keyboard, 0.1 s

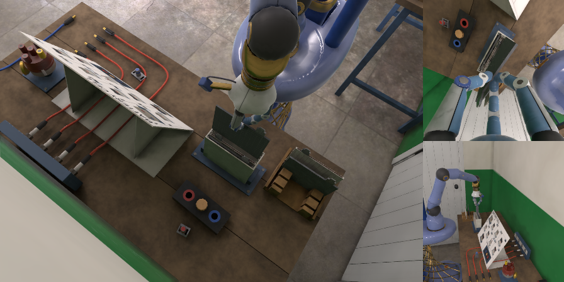R 110 568 308, 0 100 -3, 58 3 81, 0, tips 0 -10 146, 5 4 145, -5 4 145. Base. Camera 1629, 6 91 41, 100 -7 0

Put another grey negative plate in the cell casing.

> f2 z18
